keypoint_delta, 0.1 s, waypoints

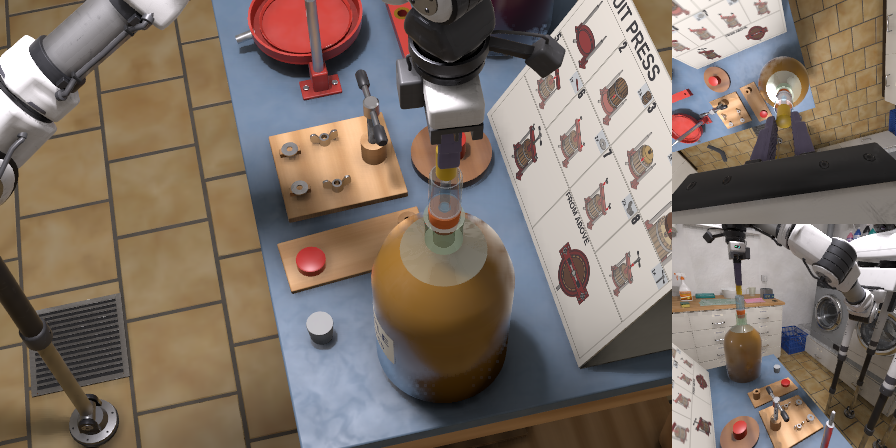R 49 858 664, 0 100 0, 9 0 -100, 20. Camera 1280, -6 83 56, 100 7 0

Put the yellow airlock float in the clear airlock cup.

R500520499500499495499499507
